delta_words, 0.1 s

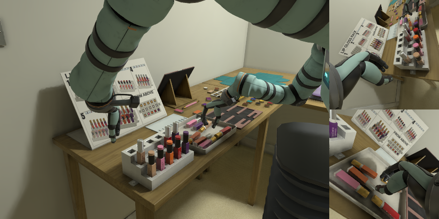R 173 401 854, -11 99 -8, -75 -3 66, 21, tips 13 22 105, 18 56 105, 3 57 105. L -131 292 557, 0 100 0, 6 0 -100, 21, tips 13 -22 104, 18 -56 105, 4 -56 105. Base. Camera 466, 0 37 93, 100 0 0

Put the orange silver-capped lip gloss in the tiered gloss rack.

R right 3 down 15 away 4 tipnear 2 cw 2 open 1t500500500i499500500m500500500 L right 0 open 1t500500500i500500500m500500500
